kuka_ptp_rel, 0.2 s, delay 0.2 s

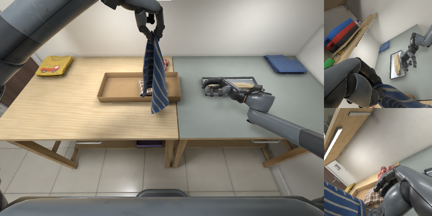R joints 18 69 -49 90 2 37 137, 560 -206 171, -8 97 -21, 100 8 0, 34, tips 17 22 124, 26 72 124, 6 72 125, -13 40 67. L joints 68 56 -37 113 87 -71 6, 563 29 408, 11 -10 -99, -47 87 -14, 0, tips 17 -44 121, 25 -58 124, 6 -54 122, -14 -43 56. Torso joints 669. Base. Head 0 54. Camera 123 0 634, 58 0 -81, 0 -100 0

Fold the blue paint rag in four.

R: PTP_REL {A1 -0.05, A2 0.04, A3 0.05, A4 0.10, A5 0.00, A6 -0.04, A7 -0.02}
R: GRIP(33.9)
L: PTP_REL {A1 0.33, A2 -1.36, A3 1.08, A4 -2.88, A5 4.26, A6 -2.11, A7 -6.69}
